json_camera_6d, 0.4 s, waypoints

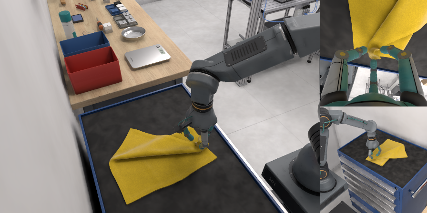R 129 107 843, 6 73 68, -14 -67 73, 36, tips 0 -26 147, 23 13 147, -22 13 147. Camera 1680, -6 -72 -69
{"arm": {"position": [0.129, 0.107, 0.843], "rotation": [-0.989, 0.135, -0.060, -0.136, -0.674, 0.726], "gripper": 0.036, "thumb": [0.000, -0.026, 0.147], "index": [0.023, 0.013, 0.147], "middle": [-0.022, 0.013, 0.147]}}

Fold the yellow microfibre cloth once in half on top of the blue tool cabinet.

{"arm": {"position": [0.049, 0.060, 0.838], "rotation": [-0.987, -0.064, 0.148, 0.151, -0.685, 0.713], "gripper": 0.037, "thumb": [0.000, -0.026, 0.147], "index": [0.024, 0.013, 0.147], "middle": [-0.023, 0.013, 0.147]}}
